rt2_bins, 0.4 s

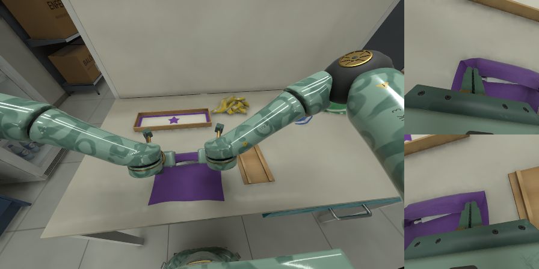R 458 -74 841, 50 -1 -87, 0 -100 1, 2. L 458 113 841, 50 0 -87, 0 -100 0, 2. Base. Head -6 49. Camera 170 -8 1308, 66 -6 -75, -10 -100 0

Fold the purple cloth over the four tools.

0 123 128 128 128 132 127 246 122 128 129 129 131 129 246 128 128 128 128 128
